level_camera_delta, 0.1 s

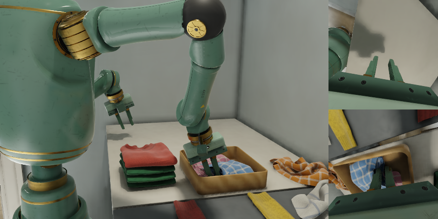R 148 395 799, 33 94 6, -93 34 -13, 11. L -156 360 1212, 29 94 20, 89 -34 29, 30. Base. Camera 1222, 0 24 97, 100 -1 0

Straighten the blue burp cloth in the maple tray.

R501499501501500499497 L500500500 B500500500
